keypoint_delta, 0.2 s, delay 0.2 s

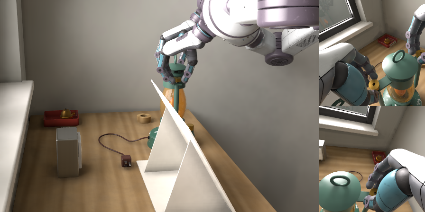R 53 337 1511, -7 97 -25, -97 0 26, 19, tips 23 38 153, 32 74 153, 10 81 155. L 69 336 1354, 4 96 28, 99 0 -15, 20, tips 21 -38 153, 34 -82 155, 9 -75 153. Base. Camera 598, 1 30 95, 100 -3 0

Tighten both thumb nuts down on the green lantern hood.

R484500502549499526524499472t499493500i501510501m500505499 L527501506467500523448500458t500507500i500495500m500489501 B500500500
